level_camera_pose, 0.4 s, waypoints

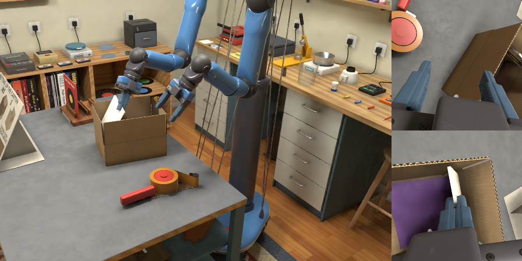R -282 705 1476, -28 81 -50, -81 -49 -33, 3. L -90 661 1359, -56 82 -11, -68 -38 63, 70. Base. Camera 931, 2 48 88, 100 -3 0
R430676619472581450419451467003 L477665590444582489432462563070 B500500500

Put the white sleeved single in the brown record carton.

R428687618472582450419452467000
